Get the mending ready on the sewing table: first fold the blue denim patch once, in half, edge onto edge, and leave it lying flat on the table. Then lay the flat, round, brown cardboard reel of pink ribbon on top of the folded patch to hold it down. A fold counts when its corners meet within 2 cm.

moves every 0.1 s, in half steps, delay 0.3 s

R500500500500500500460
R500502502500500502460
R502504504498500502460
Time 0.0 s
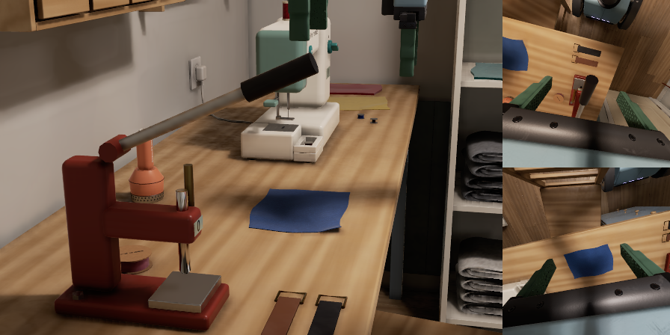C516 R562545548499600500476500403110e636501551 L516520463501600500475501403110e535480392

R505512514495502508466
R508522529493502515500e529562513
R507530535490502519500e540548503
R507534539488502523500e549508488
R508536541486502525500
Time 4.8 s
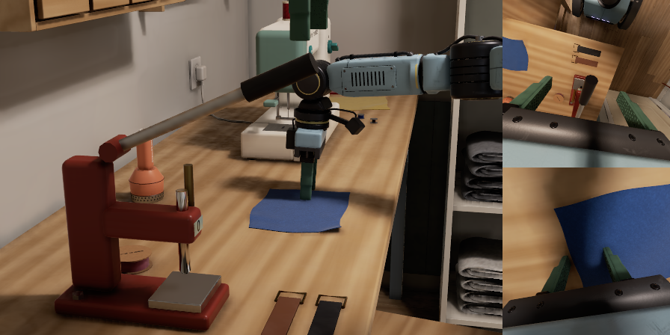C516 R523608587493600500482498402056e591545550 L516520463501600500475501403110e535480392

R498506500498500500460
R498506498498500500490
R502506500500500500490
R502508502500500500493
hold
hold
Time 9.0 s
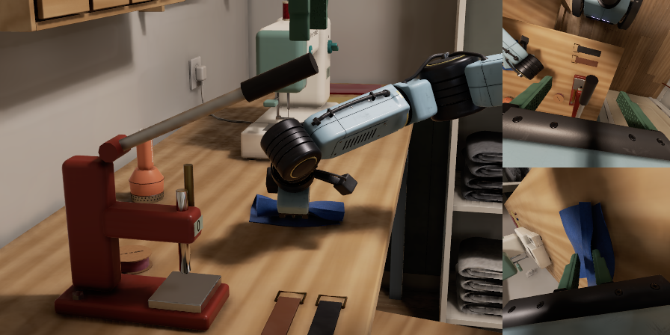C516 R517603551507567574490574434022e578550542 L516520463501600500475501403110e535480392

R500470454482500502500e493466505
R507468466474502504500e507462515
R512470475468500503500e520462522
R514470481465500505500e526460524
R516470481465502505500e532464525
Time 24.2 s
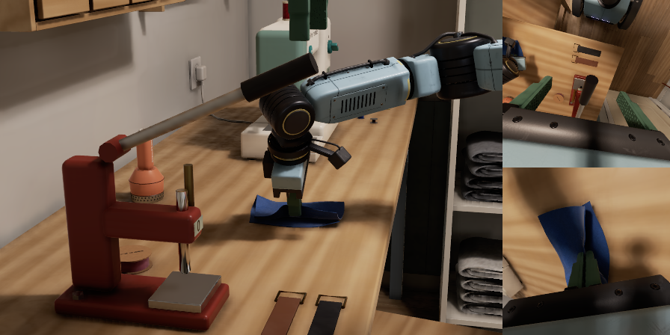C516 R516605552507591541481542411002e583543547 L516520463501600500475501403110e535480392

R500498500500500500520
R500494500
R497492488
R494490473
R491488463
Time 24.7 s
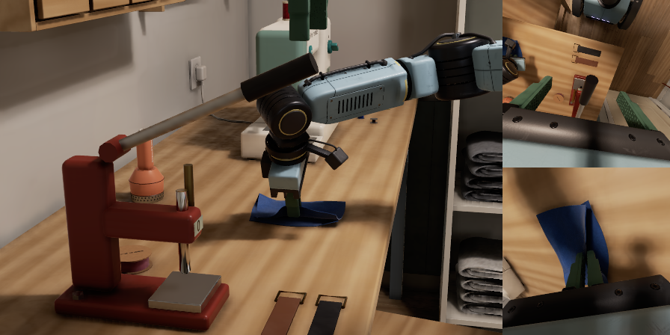C516 R516605552508591541479542412020e583543547 L516520463501600500475501403110e535480392

R494484459
R496476453
R500466450498498502500
R510450451492496503500
R522442458488496503500
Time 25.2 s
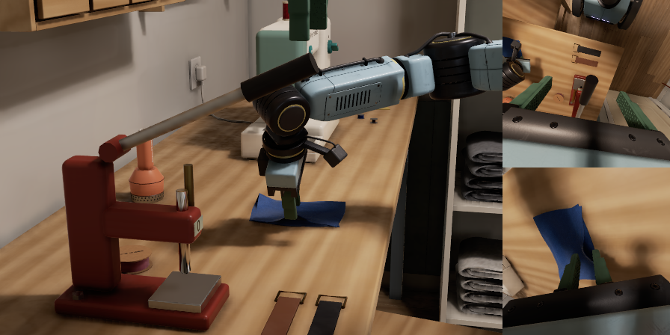C516 R514601542508591541479542412022e579542545 L516520463501600500475501403110e535480392

R523450468490496501500e515478511
R516468479494498499500e507478507
R507484491496500500500e508492505
Re500500500
hold
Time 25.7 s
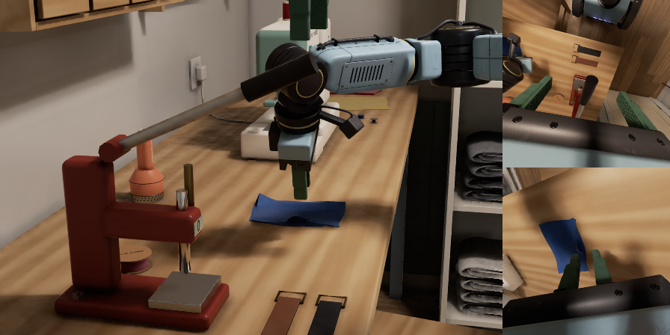C516 R519589532505594535482535408022e582537547 L516520463501600500475501403110e535480392

R500500498
hold
R498500500500498500540
R486502497498498504540
R471502489495496508540
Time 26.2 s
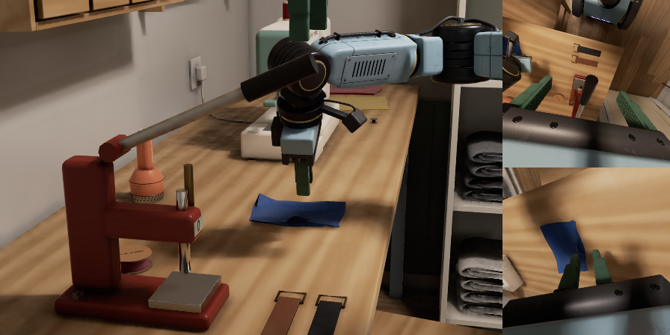C516 R519588532505594534481534408022e582537547 L516520463501600500475501403110e535480392

R444504479493492513535
R420504471490488517500
R405504466488484521500
R399504465486484525500
R397506463486484525500
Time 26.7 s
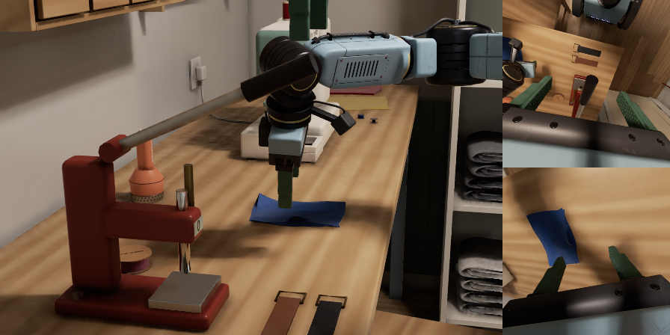C516 R508589528495596529484528405080e577539544 L516520463501600500475501403110e535480392

R399506461488482525500e463506469
R397504461488482525500
R397502463486484525500
R397504461486484525500
R399506461486484525500
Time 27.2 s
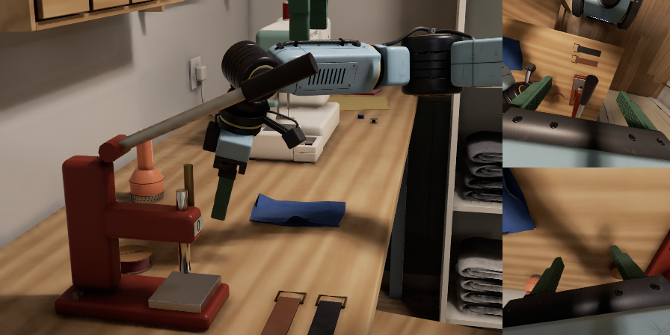C516 R480590518471594515495514401080e566541535 L516520463501600500475501403110e535480392

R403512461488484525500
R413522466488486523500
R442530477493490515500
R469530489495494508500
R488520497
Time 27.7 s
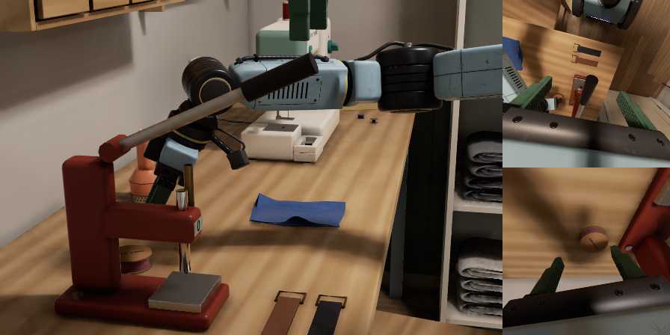C516 R454592507450587498508502400080e555545521 L516520463500600500475501403110e535480392

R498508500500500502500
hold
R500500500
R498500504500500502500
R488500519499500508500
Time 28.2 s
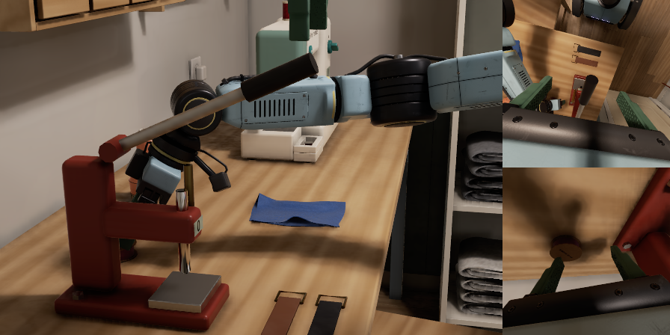C516 R450596506447585495510500401080e553548518 L516520463501600500475501403110e535480392

R479500536499500514500
R474500544499500516500
R476502540499500514500
R486500523499500508500
R495500508
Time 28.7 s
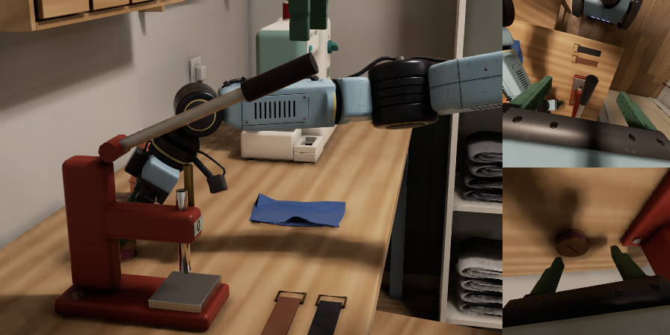C516 R446596512440580494510500400080e554549518 L516520463501600500475501403110e535480392

hold
hold
R500510500
R500522500
R500530500
R500532502
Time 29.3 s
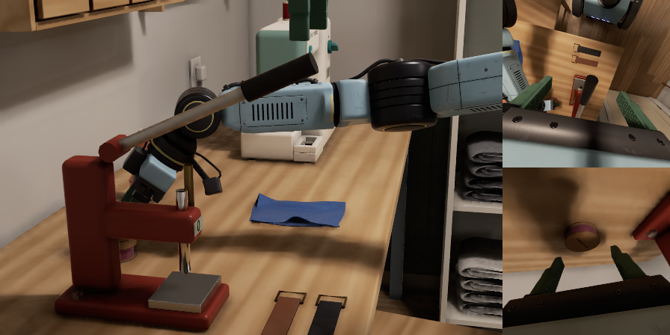C516 R444597515438578494510500400080e553549517 L516520463501600500475501403110e535480392

R500530502
R500526500
R500514500
hold
hold
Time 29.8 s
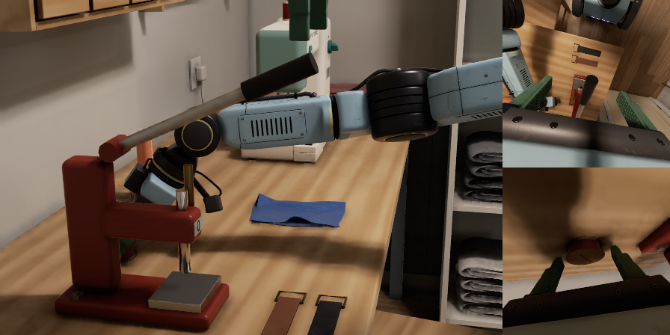C516 R444604516438578494510500400080e552552514 L516520463501600500475501403110e535480392

R500500500500500500496
hold
R500500500500500500496
hold
R500500500500500500496
hold
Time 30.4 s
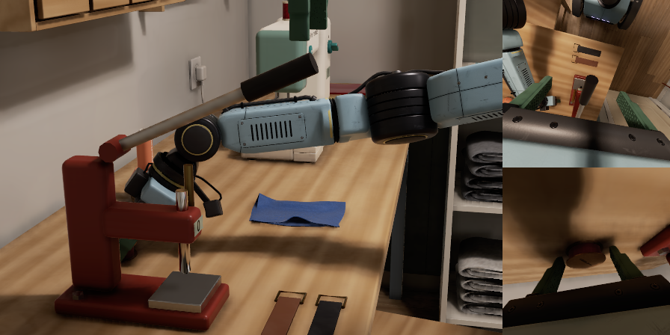C516 R444605516437578494510500400072e552553513 L516520463501600500475501403110e535480392

R500500500500500500496
hold
R500500500500500500496
hold
hold
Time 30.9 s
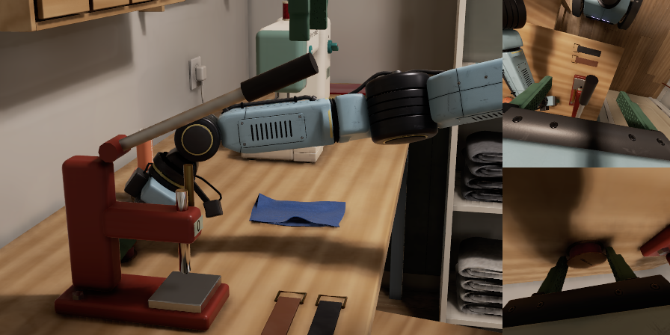C516 R444605516437578494510500400063e552553513 L516520463501600500475501403110e535480392

hold
R500480500500500500496
R502460502500498500500
R511444509500494500500e513476537
R525444516500488500500e530478553
R552460529498478500500e550492573
R573478539498468502500e569504582
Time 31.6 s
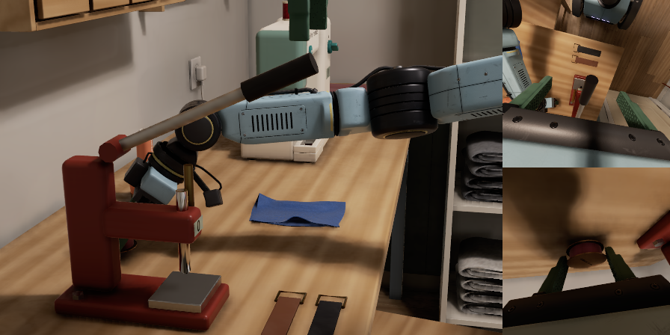C516 R445598516438578493512500401063e554550518 L516520463501600500475501403110e535480392

R586490548498462500500
R590494548498462500500
R590496546498462500500
R590498546498460500500
R590498548498460500500
